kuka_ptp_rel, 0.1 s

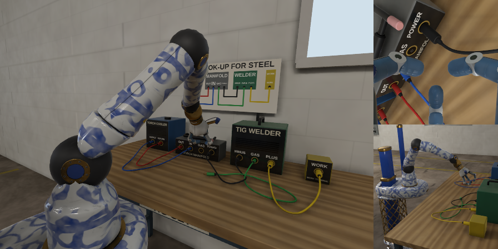R joints 52 40 60 104 -79 30 -120, 668 -80 995, 64 -6 -77, -76 10 -64, 31, tips 0 -23 133, 21 12 132, -20 12 132. Torso joints 517. Base. Camera -202 -337 1216, 92 37 -15, 38 -93 2

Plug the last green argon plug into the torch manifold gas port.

PTP_REL {A1 -0.20, A2 0.15, A3 -0.08, A4 -0.18, A5 -0.03, A6 0.12, A7 -0.02}
SET_base({forward -0.8, left -8.5, turn_left 0.00})
